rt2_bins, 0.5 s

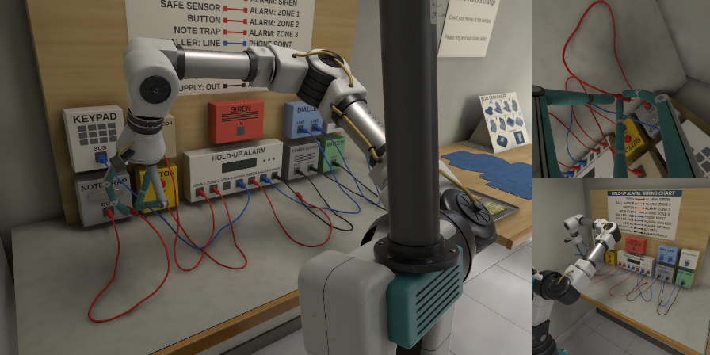R 584 115 135, 35 5 -94, 93 14 35, 14, tips 0 -19 167, 9 4 200, -12 3 201. Base. Camera -79 362 495, 68 -63 -39, -66 -75 5

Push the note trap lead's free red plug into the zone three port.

0 116 66 127 129 127 57 254 128 128 128 128 128 128 128 128 128 128 128 128
